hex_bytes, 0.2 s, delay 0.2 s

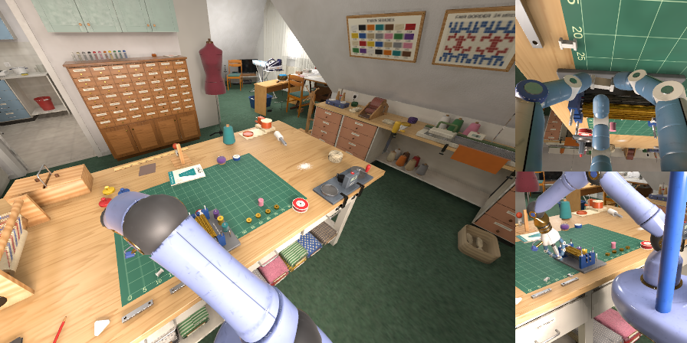R -312 653 406, 34 92 21, -15 -16 97, 23, tips 0 -20 145, 19 12 146, -13 8 144. Camera 749, 0 60 80, 100 0 0

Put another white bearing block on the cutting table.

8686D88BF7E581480DF588007EF80D81F8058127EB808806
